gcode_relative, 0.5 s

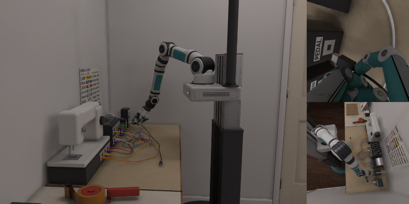R 490 -440 54, 54 -14 -83, -57 66 -49, 23, tips 0 25 113, 8 -4 129, -16 -19 80, -6 6 129, -27 -9 147. Base. Camera 384 1657 561, -1 -99 -15, -100 1 0

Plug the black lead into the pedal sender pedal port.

G91 G1 X18.0 Y-1.9 Z-10.4 A0.1 B0.5 C3.1 S7.8
